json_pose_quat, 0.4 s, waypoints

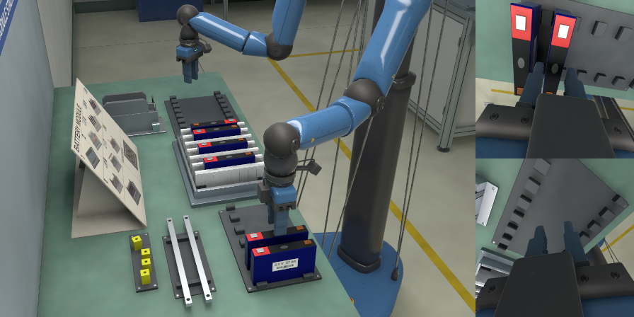R 333 -498 118, 0 0 -100, -92 -40 0, 28. L 589 322 111, 0 0 -100, -35 -94 0, 33. Base. Camera 1218 1067 895, -48 -70 -53, -82 57 0
{"right": {"position": [0.333, -0.498, 0.118], "rotation": [0.001, 0.836, -0.549, -0.001], "gripper": 0.028}, "left": {"position": [0.589, 0.322, 0.111], "rotation": [0.001, 0.984, -0.177, 0.000], "gripper": 0.033}, "base": [0.000, 0.000, 0.000]}

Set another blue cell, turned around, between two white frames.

{"right": {"position": [0.333, -0.499, 0.118]}, "left": {"position": [0.588, 0.322, 0.079]}}
